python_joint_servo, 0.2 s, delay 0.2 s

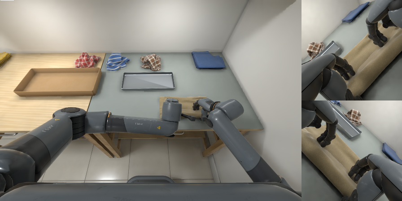R joints -11 37 -17 121 20 -60 19, 475 -264 17, 0 0 -100, 98 19 0, 47, tips 17 15 124, 26 79 125, 6 79 124, -13 40 67. L joints 49 19 -84 98 12 -76 87, 476 -117 18, 0 0 -100, -98 19 0, 49, tips 17 -15 124, 27 -81 125, 6 -80 124, -13 -40 67. Torso joints 665. Base. Head 0 54. Camera 123 0 630, 58 0 -81, 0 -100 0
right.servo_j([-0.200, 0.649, -0.296, 2.110, 0.351, -1.048, 0.332])
right.gripper.move(0.047)
right.move_thumb(0.017, 0.015, 0.124)
right.move_index(0.026, 0.079, 0.125)
right.move_middle(0.006, 0.079, 0.124)
right.move_ring(-0.013, 0.040, 0.067)
left.servo_j([0.850, 0.339, -1.467, 1.703, 0.204, -1.328, 1.518])
left.gripper.move(0.049)
left.move_thumb(0.017, -0.015, 0.124)
left.move_index(0.027, -0.081, 0.125)
left.move_middle(0.006, -0.080, 0.124)
left.move_ring(-0.013, -0.040, 0.067)
torso.move(0.665)
base.move(0.000, 0.000, 0.000)
head.move(0.000, 0.949)

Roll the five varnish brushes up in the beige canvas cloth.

right.servo_j([-0.190, 0.648, -0.297, 2.101, 0.355, -1.048, 0.331])
right.gripper.move(0.037)
right.move_thumb(0.017, 0.021, 0.124)
right.move_index(0.026, 0.074, 0.125)
right.move_middle(0.006, 0.074, 0.124)
right.move_ring(-0.013, 0.040, 0.066)
left.servo_j([0.853, 0.336, -1.464, 1.691, 0.207, -1.321, 1.514])
left.gripper.move(0.031)
left.move_thumb(0.018, -0.027, 0.122)
left.move_index(0.026, -0.073, 0.124)
left.move_middle(0.006, -0.073, 0.123)
left.move_ring(-0.013, -0.040, 0.063)
